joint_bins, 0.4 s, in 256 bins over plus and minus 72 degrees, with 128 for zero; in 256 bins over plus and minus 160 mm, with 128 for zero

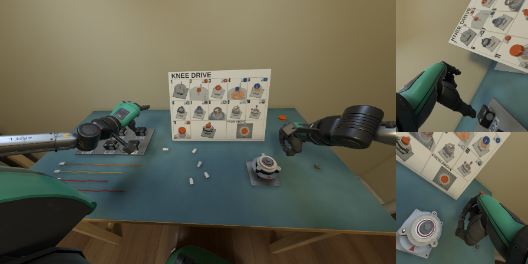R joints 111 52 -111 117 59 -54 61, 516 -115 86, 3 1 -100, 95 30 3, 4, tips 18 33 106, 18 59 108, 7 45 63, -10 43 56, -22 42 51. L joints 54 114 -76 134 -31 -34 102, 459 435 131, 63 32 -70, -77 24 -59, 69, tips 15 12 123, 15 -101 125, 7 -43 75, -10 -40 66, -21 -39 60. Torso joints 243. Base. Head 22 36. Camera 136 33 451, 67 30 -68, 37 -93 -5

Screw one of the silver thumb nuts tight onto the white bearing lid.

128 136 126 150 116 119 143 1 128 128 128 128 128 128 128 128 128 128 128 128 128 128 128 128 128 128 128 128 128 128 185 128 128 128 128 128 128 128 128 128 128 128 128 128 128 128 128 128 128 128 128 128
